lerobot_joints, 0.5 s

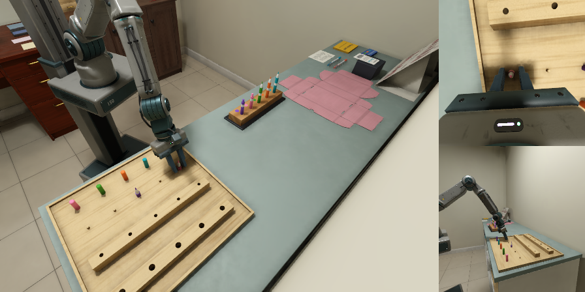R joints 8 44 -15 106 43 14 -38, 604 -196 27, 32 -11 -94, -34 -94 0, 28. Torso joints 517. Camera 942 -566 657, -30 61 -73, 89 46 2
{"j1.pos": 8.3, "j2.pos": 44.4, "j3.pos": -15.0, "j4.pos": 105.6, "j5.pos": 42.8, "j6.pos": 14.4, "j7.pos": -37.7, "grip.pos": 26, "t1.pos": 517.1}

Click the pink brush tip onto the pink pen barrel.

{"j1.pos": 9.1, "j2.pos": 44.9, "j3.pos": -14.0, "j4.pos": 105.7, "j5.pos": 43.2, "j6.pos": 13.3, "j7.pos": -38.3, "grip.pos": 0, "t1.pos": 517.1}
